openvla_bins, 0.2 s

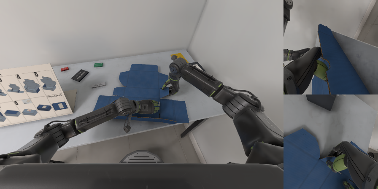R 153 -35 723, -56 41 72, 83 33 46, 6, tips 16 36 122, 21 57 125, 4 57 125, -12 56 121, -27 56 109. L 33 89 664, 5 8 100, -100 -5 5, 96, tips 15 12 123, 21 -106 124, 5 -106 125, -13 -107 122, -28 -104 102. Base. Head 0 55. Camera 1418, 0 -57 -82

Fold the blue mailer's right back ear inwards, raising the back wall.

124 129 133 128 129 128 18 128 129 128 127 128 128 128 128 128 128 129 128 128 128 128 128 131 132 128 128 128 255 128 128 128 128 128 128 128 128 128 128 128 128 128 128 128 128 128 128 128 128
